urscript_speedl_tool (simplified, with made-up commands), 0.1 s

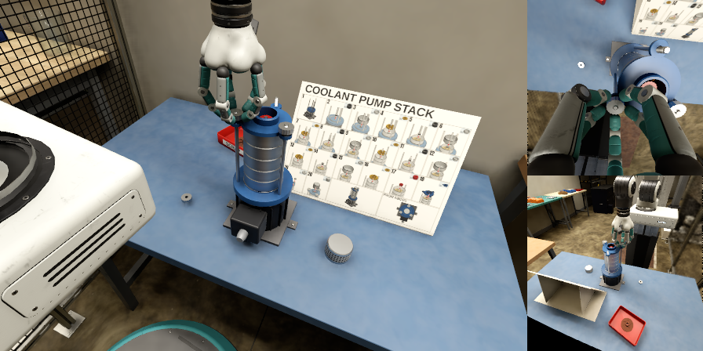R -43 271 469, 0 100 0, 34 0 -94, 31, tips 0 -24 146, 23 -8 146, 14 19 146, -14 19 146, -23 -8 146. Base. Camera 584, 2 68 73, 100 -3 0

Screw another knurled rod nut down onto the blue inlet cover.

speedl(in_tool([0.002, -0.001, -0.006, -0.01, -0.01, -2.00]), a=5)
rq_move(204)
set_thumb([0.000, 0.000, 0.000])
set_index([0.000, 0.000, 0.000])
set_middle([0.000, 0.000, 0.000])
set_ring([0.000, 0.000, 0.000])
set_little([0.000, 0.000, 0.000])
set_base([0.000, 0.000, 0.00])
